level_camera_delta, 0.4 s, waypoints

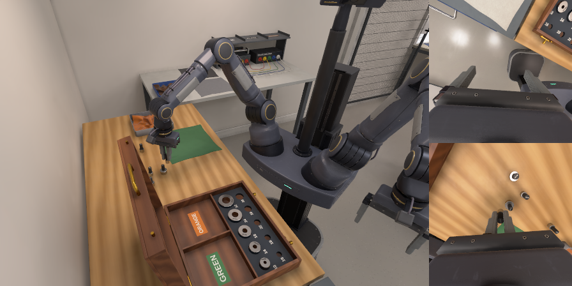R -183 663 787, 0 100 0, -96 0 27, 13. L 439 548 369, 0 100 0, -70 0 71, 110. Base. Camera 772, 1 60 80, 100 -2 0

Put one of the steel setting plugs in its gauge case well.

R621503393500500500487 L500500500 B500500500
